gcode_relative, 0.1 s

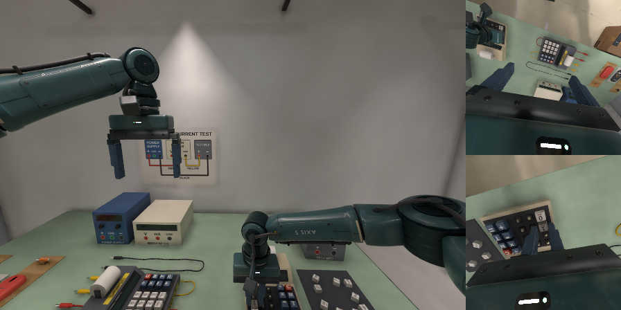R 482 -81 57, 0 0 -100, 9 100 0, 21. L 485 160 407, 0 0 -100, 0 100 0, 110. Base. Camera 123 -5 515, 98 -5 -20, -5 -100 0

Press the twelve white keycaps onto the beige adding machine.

T1 G91 G1 X-0.7 Y-12.4 Z2.0 A0.0 B0.0 C-1.5 S23.8
